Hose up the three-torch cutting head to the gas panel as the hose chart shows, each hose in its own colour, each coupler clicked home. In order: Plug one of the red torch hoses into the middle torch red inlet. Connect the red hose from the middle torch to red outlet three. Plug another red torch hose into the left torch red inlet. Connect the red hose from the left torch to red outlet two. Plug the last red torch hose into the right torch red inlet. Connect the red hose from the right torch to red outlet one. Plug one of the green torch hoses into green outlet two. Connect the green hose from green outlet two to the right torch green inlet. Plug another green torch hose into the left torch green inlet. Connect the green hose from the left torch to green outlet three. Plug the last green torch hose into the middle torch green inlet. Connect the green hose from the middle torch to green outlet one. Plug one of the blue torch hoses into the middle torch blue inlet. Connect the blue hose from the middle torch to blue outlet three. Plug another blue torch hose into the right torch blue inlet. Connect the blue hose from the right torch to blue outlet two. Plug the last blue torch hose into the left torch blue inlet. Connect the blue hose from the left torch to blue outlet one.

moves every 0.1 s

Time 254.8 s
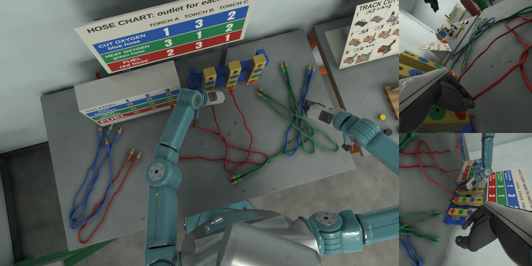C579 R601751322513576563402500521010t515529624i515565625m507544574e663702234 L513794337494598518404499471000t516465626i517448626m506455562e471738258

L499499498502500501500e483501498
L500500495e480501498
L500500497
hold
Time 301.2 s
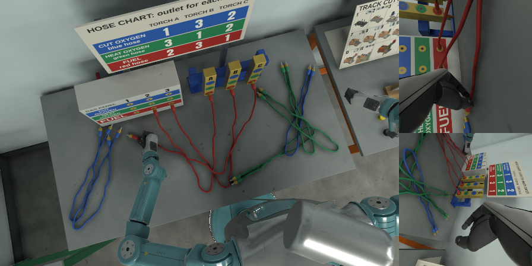C579 R638751333513576563402500520010t515529624i515565625m507544574e701702245 L436811299434570527466505406000t513462626i516444627m506457574e447755196

L499502500499500500500t506463482i507534482
L499500500m500500497
L499497499m500500497
L497493500500503500500m500500497
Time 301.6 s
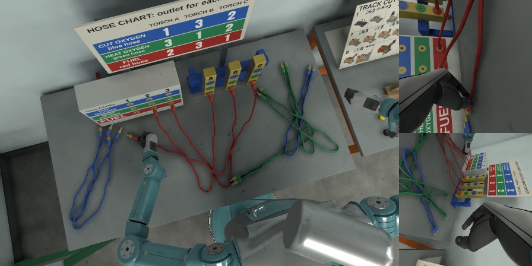C579 R638751333513576563402500520010t515529624i515565625m507544574e701702245 L436811298434571527466504406000t514461626i516444626m506457571e447754196

L494488502499507500500t504471488i505527488m500500497
L491485502498512500500t503479492i503519492m500500497
L487482500498516500500t503480493i503518493m500500497
L486481496498518500500t503478492i503519492m500500497
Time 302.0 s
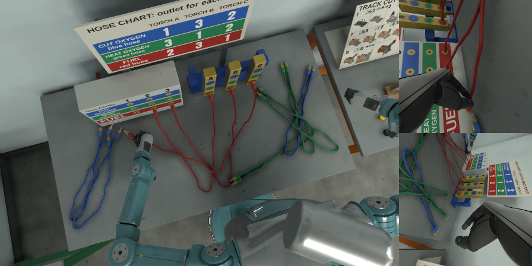C579 R638751333513576563402500520010t515529624i515565625m507544574e701702245 L433805299439571535452502412000t514462626i516444626m506456567e443745195

L488480492498517500500m500500497
L491482491499515499500t504474490i505524490
L493486494499512499500t504471488i505527488m500499498
L493489496499508500500t505468486i506530486
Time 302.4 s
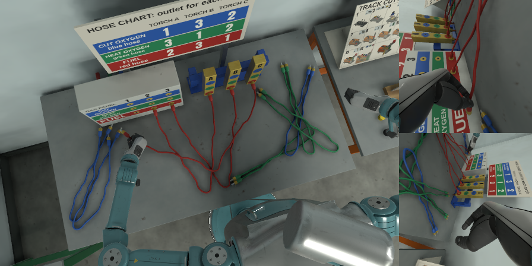C579 R638751333513576563402500520010t515529624i515565625m507544574e701702245 L429797297449572547433501426000t514461626i516444626m506456564e439731193

L493491496499507501500t504474490i505524490m500499498e498486499
L494490497499508500500t503480493i503518493e498488500
L495490498500507500500e499494499
L498492498500507500500e500499496
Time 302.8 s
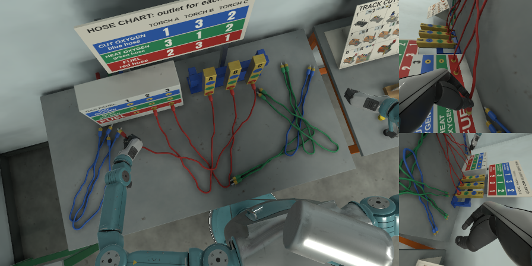C579 R638751333513576563402500520010t515529624i515565625m507544574e701702245 L426793296453572551426500433000t514462626i516444627m506455562e438727192

L503494495500507500500e500499494
L510494492500508499500e500498492
L519493488500511499500e500495489
L526493488499515500500e501496489
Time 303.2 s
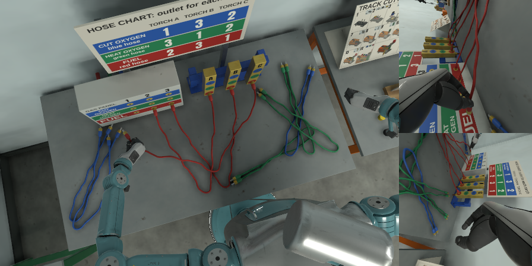C579 R638751333513576563402500520010t515529624i515565625m507544574e701702245 L431791293460572556419500441000t514461626i516444627m506455562e438726189

L528498498499517500500
L525505512499517499500t503477491i504521491
L513508524499517499500t503480493i503518493
L502507527499515500500
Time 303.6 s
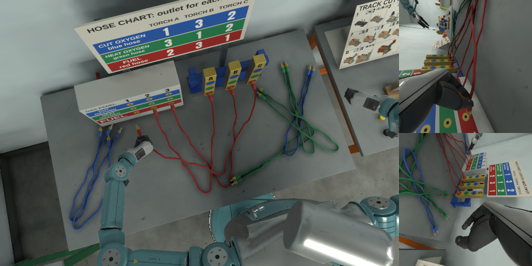C579 R638751333513576563402500520010t515529624i515565625m507544574e701702245 L440792298476573564406500465000t514461626i516443626m506455562e439730194

L497505524500511500500
L496505519500507500500
L497505513
L498503508
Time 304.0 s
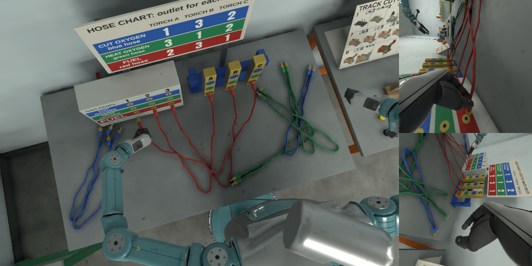C579 R638751333513576563402500520010t515529624i515565625m507544574e701702245 L440795305482574565403500474000t514461626i516443626m506455562e440735205

hold
hold
L500499501
L498497505
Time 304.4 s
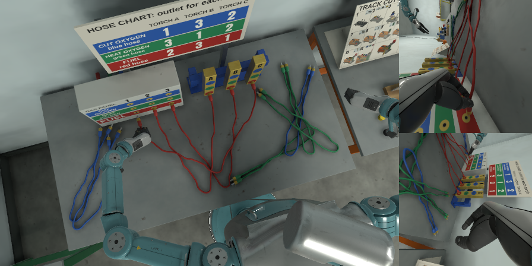C579 R638751333513576563402500520010t515529624i515565625m507544574e701702245 L439794306482573565404500474000t514461626i516443626m506455562e441736205

L497495509
L497496509
L498499508
L498499507
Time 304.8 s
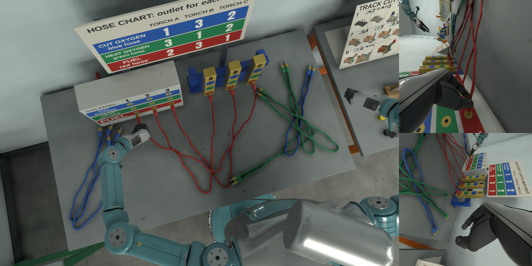C579 R638751333513576563402500520010t515529624i515565625m507544574e701702245 L438793310482574565404500474000t514461626i516443626m506455562e441736209

L498499506
Lt503479492i504520492
L499500503t503476491i504523491
Lt503473488i503526488
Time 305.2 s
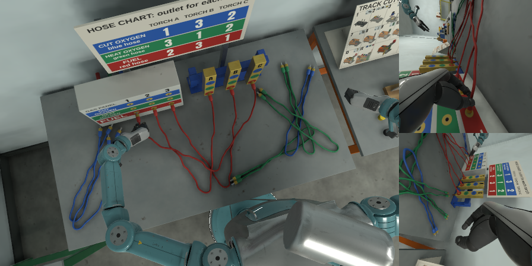C579 R638751333513576563402500520010t515529624i515565625m507544574e701702245 L438793311482574565404500474000t517461626i520444627m506455562e442737210

Lt500474489i499524489
Lt502473488i502526488
Lt504470487i505528487
L499501501501501500500t505466484i507532484
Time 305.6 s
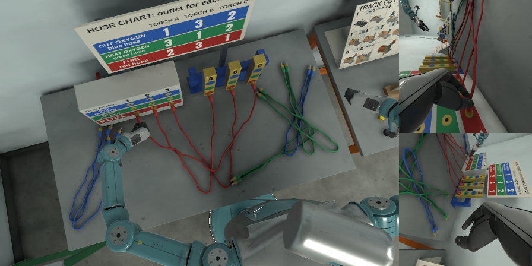C579 R638751333513576563402500520010t515529624i515565625m507544574e701702245 L438793311482573565404500474000t514462626i516444626m506455562e442737211

L497503499505503501500t505464482i507534482e500501498
L496504499508505502500
L496503504t505464483
L497501509
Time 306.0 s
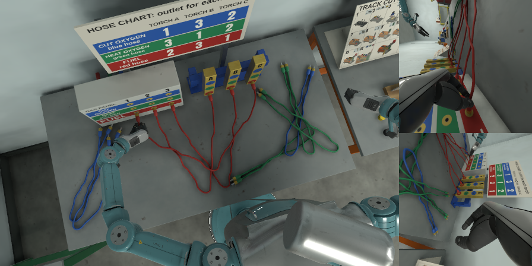C579 R638751332513576563402500520010t515529624i515565625m507544574e701702245 L437794311484569571402500478000t514461626i516444626m506455562e442738210

L497500513
L496500514501500501500
L496499512
L498499507
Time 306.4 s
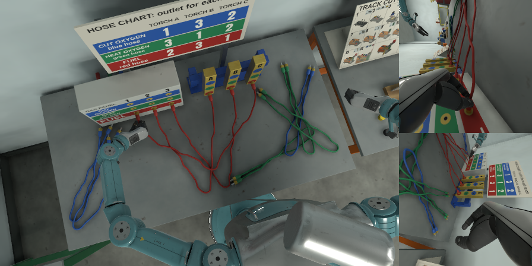C579 R638751332513576563402500520010t515529624i515565625m507544574e701702245 L436794313485569571402500479000t514461625i516444626m506455562e443739214

L500498499
L502499494
L502499495
hold
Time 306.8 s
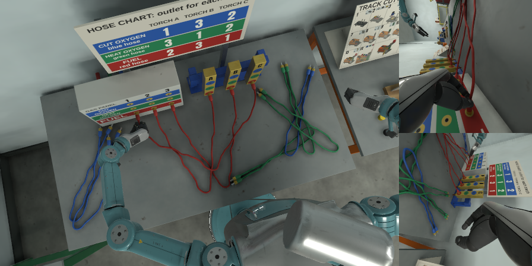C579 R638751333513577563402500520010t515529624i515565625m507544574e701702245 L437794312484568572402499479000t514461626i516444626m506455562e442738211

Lt505467485i506531485
Lt505464483i507533483
Li507533482
L500500499t504470486i505528486m500500502
L499500499t502487494i502512494m500503504
L499500499t501505498i499496498m500501507
Lt501509499i499491499m500501510
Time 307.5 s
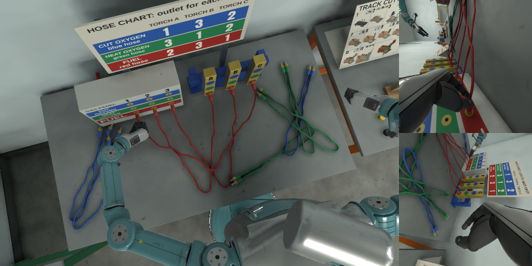C579 R638751333513576563402500520010t515529624i515565625m507544574e701702245 L437794312484568572402499478000t514462625i516443626m506457566e442739211

Lt501511499i499491499
Lt500508500i499492500
Lt500503500i500498500
hold
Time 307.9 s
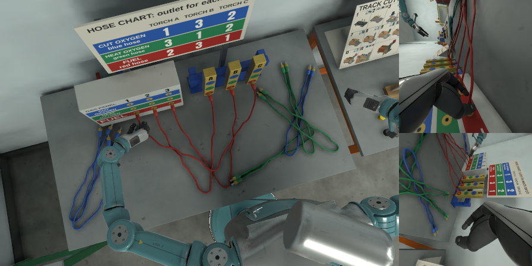C579 R638751333513576563402500520010t515529624i515565625m507544574e701702245 L437794311484568572402499479012t515472624i515434625m506457574e442738211

Lt500499501
L501499499t500499500
L502495495t500499500
L505490490
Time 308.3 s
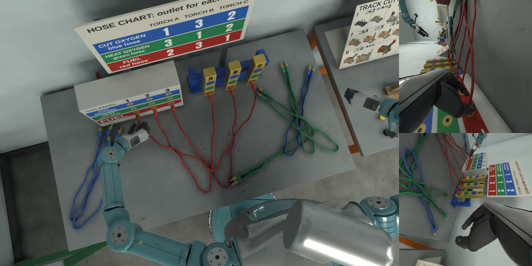C579 R638751333513576563402500520010t515529624i515565625m507544574e701702245 L437793311484568572402499478010t515471624i516435625m506457574e442738209

L512481485500499499500
L524478489499497499500
L541488504496495499500
L554499520493494498500t500497500i500502500e501493517
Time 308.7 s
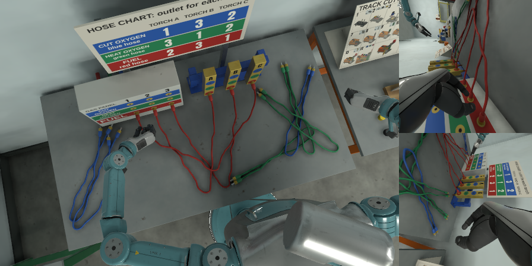C579 R638751332513576563402500520010t515529624i515565625m507544574e701702245 L447787307481570569403500474010t515471624i516435625m506457574e440733203

L560502527491494496500t500496500i500503500e504494532
L561501525489493495500t500496500e506491538
L562501521488493495500i500503500e509490541
L562500519487493494500i500501500
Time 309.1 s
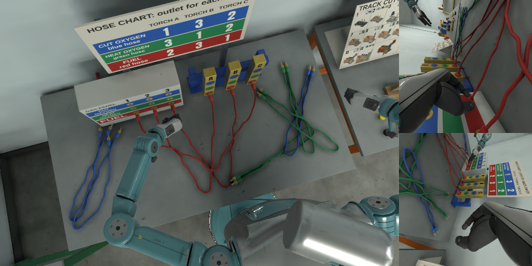C579 R638751333513577563402500520010t515529624i515565625m507544574e701702245 L469788316480579558406500467005t515467624i516438625m506457574e442729218

L562500519488493494500t501492498i501508498m500500499
L561501518489493494500t500499500i500502500m500500501
L560500516491493495500t500494499i500505499m500500499
L559500514493493496500t499504501i499496501m500500501e526497539
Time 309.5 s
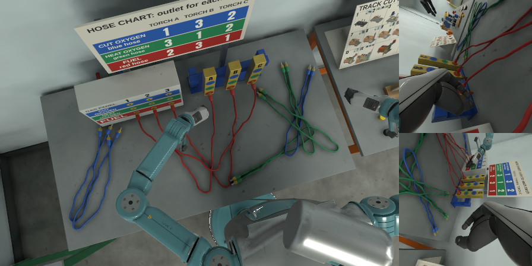C579 R638751333513576563402500520010t515529624i515565625m507544574e701702245 L498789324482589541410501456000t516463624i516442625m506457574e450728236

L560499513497493497500i500498501
L560500513500493499500
L562501512503492501500
L563502512506492503500
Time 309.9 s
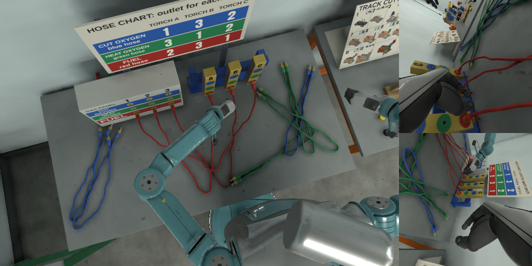C579 R638751333513576563402500520010t515529624i515565625m507544574e701702245 L523789330478590537415501447003t515466624i516440625m507457574e463730250

L566502512509493504500
L566503512510493506500
L566504512511492507500e562518526
L565506511512492507500e567515521
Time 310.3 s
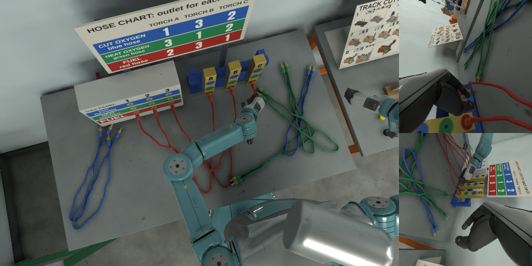C579 R638751333513576563402500520010t515529624i515565625m507544574e701702245 L551790335467583546421502439003t515466624i516440626m507457574e486738262

L563507510511493507500e571520512
L557510509509493507500e571523503
L544517507507493506500e562524496
L529522505505494504500e548523490
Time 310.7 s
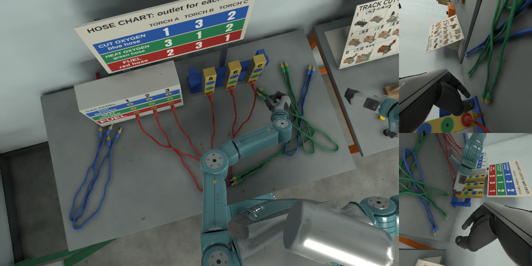C579 R638751333513577563402500520010t515529624i515565625m507544574e701702245 L574793340455573552428504431003t515466624i516440626m507457574e514746265

L513520503502496502500e528516491
L503514501501498501500
hold
hold
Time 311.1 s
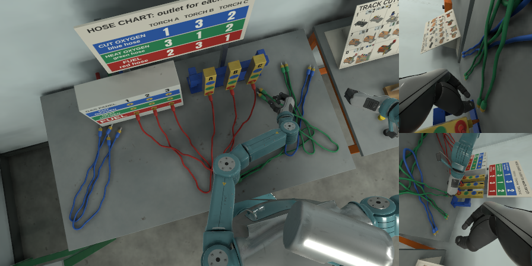C579 R638751333513576563402500520010t515529624i515565625m507544574e701702245 L577799340451570551431504428003t515466624i516440626m507457574e522751262

hold
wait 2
L499501501
hold
hold
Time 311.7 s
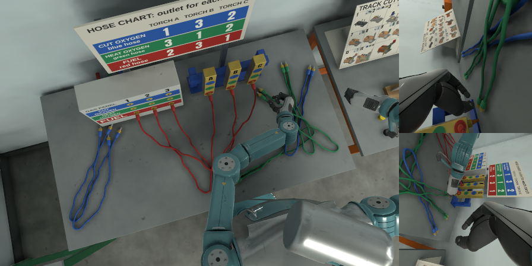C579 R638751333513576563402500520010t515529624i515565625m507544574e701702245 L577799340451570551430504428003t515466624i516440626m507457574e522751262

hold
L496508503500499500500
L492517507
L493523507
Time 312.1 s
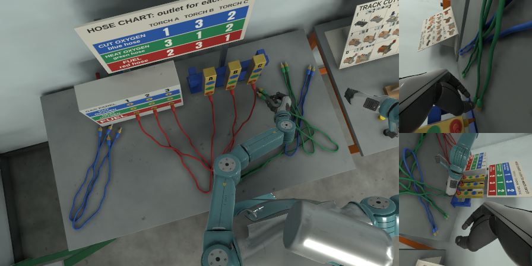C579 R638751333513576563402500520010t515529624i515565625m507544574e701702245 L575804342450570551431504428003t515466624i516440626m507457574e523752262

L497524504
L499519501
L500513500
L500506500
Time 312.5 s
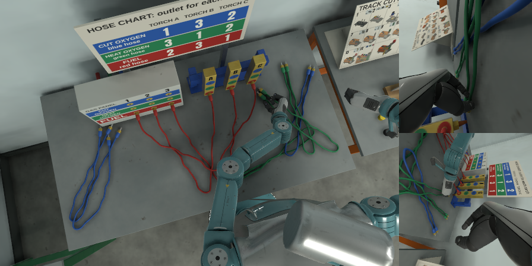C579 R638751333513576563402500520010t515529624i515565625m507544574e701702245 L574811343451570551431504428003t515466624i516440626m507457574e526755260

hold
hold
Lt501497500i500503500
Lt500495500i500505500
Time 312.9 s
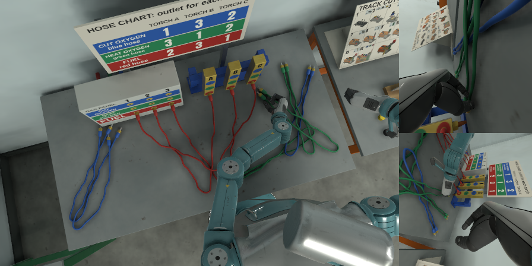C579 R638751333513576563402500520010t515529624i515565625m507544574e701702245 L574811343451570551431504428002t515466624i516441626m507457574e526755259

Li500505500
Lt500495500i500506500
Lt501494500i501506500
Li501507499
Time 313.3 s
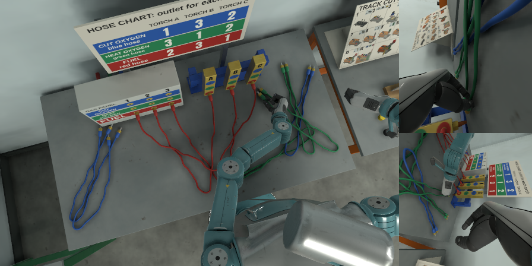C579 R638751333513576563402500520010t515529624i515565625m507544574e701702245 L575811343451570551431504428000t514464626i516445627m507457574e526755259

Lt501491499
Lt501488497i502510497m500500499
Lt502477491i504522491m500500497
Lt504467484i506534483
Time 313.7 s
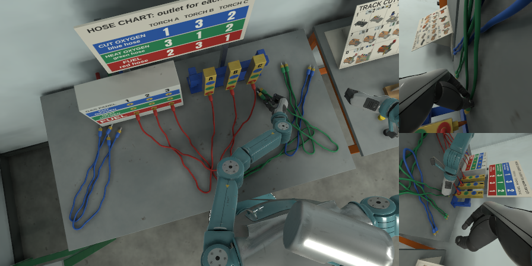C579 R638751333513576563402500520010t515529624i515565625m507544574e701702245 L575811343451570551431504428000t515463626i516445627m507457573e526755259

Lt505464482i507536481m500500497
Lm500500497
Lm500500497
Lm500500497
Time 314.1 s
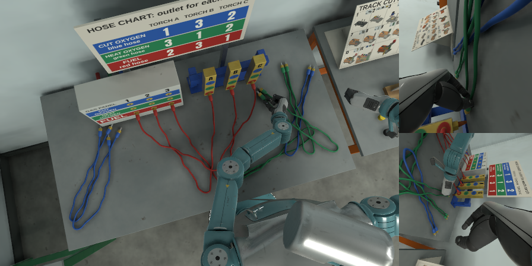C579 R638751333513576563402500520010t515529624i515565625m507544574e701702245 L574811343451570551431504428000t515463626i516446626m507457569e526755259

L500499500m500500497
L500494500m500500497
L500486500m500500497
L501474500500501499500m500500497
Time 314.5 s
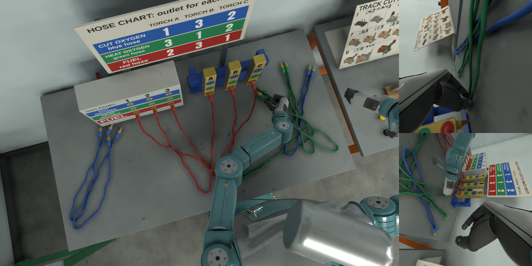C579 R638751333513576563402500520010t515529624i515565625m507544574e701702245 L575807343451571551431504428000t515463626i516446626m507457565e525754260

L500464498499503499500
L492463489499505499500m500499498
L479467480498505500500
L464474477498505500500
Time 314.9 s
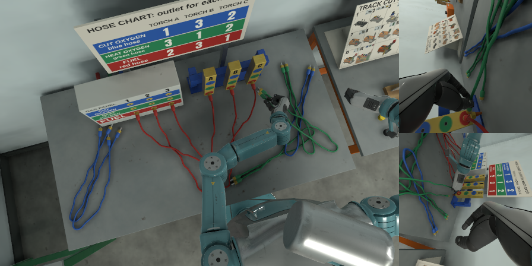C579 R638751333513576563402500520010t515529624i515565625m507544574e701702245 L569793337456572553426504433000t515463626i516446626m507456563e511750263

L453481478498506500500m500499499
L446487479498506500500
L444490480498505500500e437491482
L444491481498505499500e440488477
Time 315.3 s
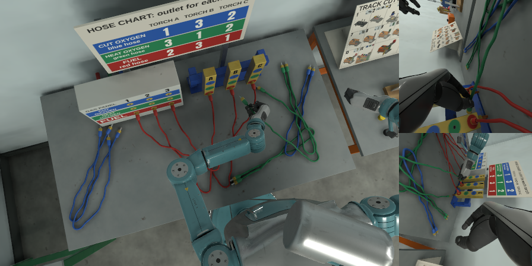C579 R638751333513576563402500520010t515529624i515565625m507544574e701702245 L548787328461573555421503439000t515463626i516446626m507455562e485748258

L445491481498505499500e443486473
L443492482498505500500e446484468
L442493484498506500500e449481464
L443492485498506500500e454479461
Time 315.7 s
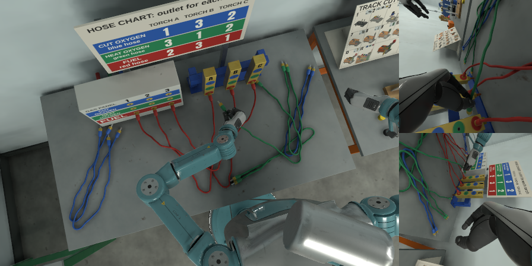C579 R638751333513576563402500520010t515529624i515565625m507544574e701701245 L524783321466575557416502446000t515463626i516446626m507455562e462741245

L444494485498506499500e460478460
L447494485498505499500
L448494484498505500500
L448493482498506500500
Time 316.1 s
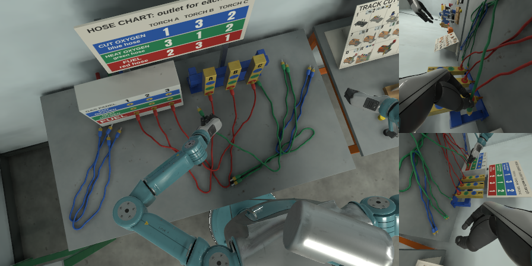C579 R638751333513576563402500520010t515529624i515565625m507544574e701702245 L502781314471577557411501453000t515463626i516446626m507455562e447732228

L446493481498506500500
L445494482498506500500
L444495484498506500500
L444495487498505500500
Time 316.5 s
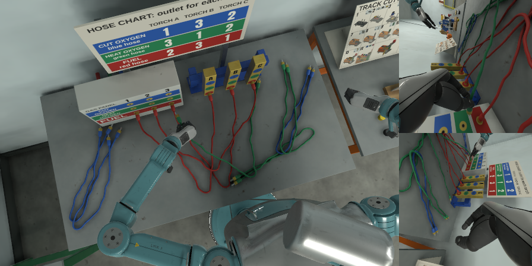C579 R638751333513576563402500520010t515529624i515565625m507544574e701702245 L479778307476578558408501461000t515462626i516445626m507455562e439723210

L446495491498505500500
L450495496498506500500
L457497502498506500500
L471501512499505500500
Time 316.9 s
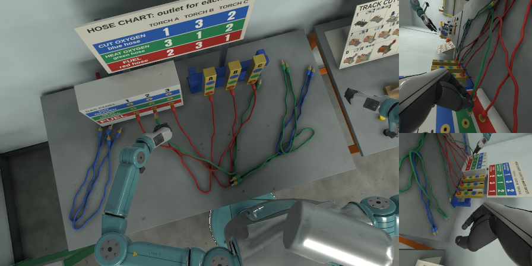C579 R638751333513576563402500520010t515529624i515565625m507544574e701702245 L459777306481579558405500468000t515462626i516445626m507455562e438722203

L485505519499503500500
L494506517
L497504510
L499502504
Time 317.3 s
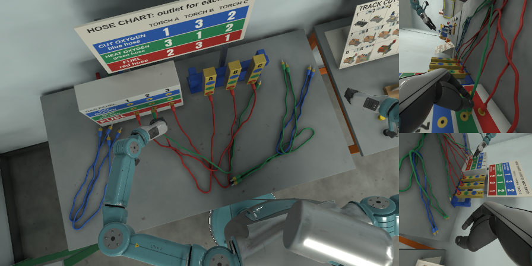C579 R638751333513576563402500520010t515529624i515565625m507544574e701702245 L457779312482580557405500470000t515462626i516445626m507455562e439725210

hold
hold
hold
hold
